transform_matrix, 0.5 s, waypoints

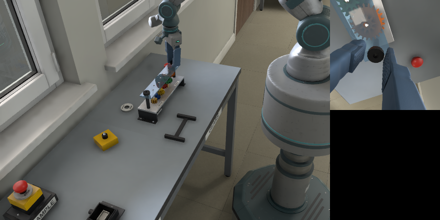R 562 178 129, 8 -3 -100, 94 -34 8, 34. Base. Camera -342 1108 858, 57 -55 -61, -73 -68 -8
matrix: 0.339 0.938 0.079 0.562 0.941 -0.337 -0.032 0.178 -0.003 0.085 -0.996 0.129; gripper: 0.034
base: 0.000 0.000 0.000

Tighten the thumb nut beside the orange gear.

matrix: -0.232 0.969 0.090 0.560 0.973 0.231 0.020 0.187 -0.001 0.092 -0.996 0.129; gripper: 0.000
